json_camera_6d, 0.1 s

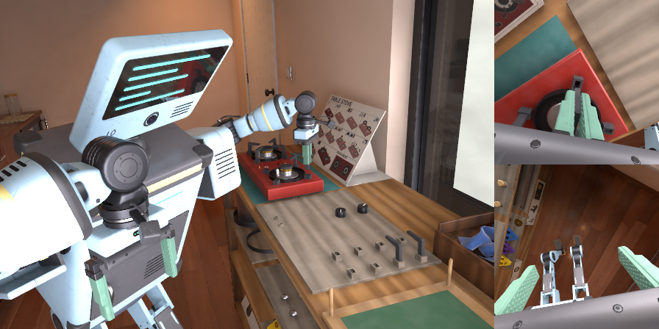R -165 193 601, 8 94 33, -62 31 -72, 110. L 213 -15 1367, 7 94 33, -51 32 -80, 8. Base. Camera 1479, -8 -94 -33
{"right": {"position": [-0.165, 0.193, 0.601], "rotation": [0.778, 0.151, -0.610, -0.624, 0.308, -0.719], "gripper": 0.110}, "left": {"position": [0.213, -0.015, 1.367], "rotation": [0.860, 0.110, -0.499, -0.506, 0.323, -0.800], "gripper": 0.008}, "base": [0.000, 0.000, 0.000]}

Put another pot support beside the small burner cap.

{"right": {"position": [-0.166, 0.193, 0.601], "rotation": [0.778, 0.152, -0.610, -0.624, 0.308, -0.719], "gripper": 0.110}, "left": {"position": [0.214, -0.010, 1.368], "rotation": [0.862, 0.107, -0.496, -0.502, 0.323, -0.802], "gripper": 0.000}, "base": [0.000, 0.000, 0.000]}
